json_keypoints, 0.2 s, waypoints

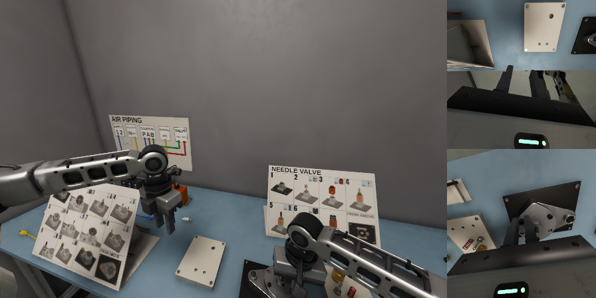R 435 12 71, 0 0 -100, -28 96 0, 13. L 328 357 213, 0 0 -100, 0 -100 0, 35. Base. Camera 121 46 563, 82 47 -33, 49 -87 0
{"right": {"points": [435.5, 12.5, 191.1, 440.0, -3.5, 71.1, 430.9, 28.0, 71.0]}, "left": {"points": [328.0, 357.5, 332.8, 328.2, 329.3, 212.9, 328.2, 384.7, 212.7]}, "base": [0.0, 0.0, 0.000]}

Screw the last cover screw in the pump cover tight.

{"right": {"points": [435.4, 12.5, 191.0, 444.1, -1.7, 71.1, 426.8, 26.2, 71.0]}, "left": {"points": [328.0, 357.6, 332.8, 328.2, 329.7, 212.9, 328.2, 384.5, 212.7]}, "base": [0.1, 0.0, 0.000]}
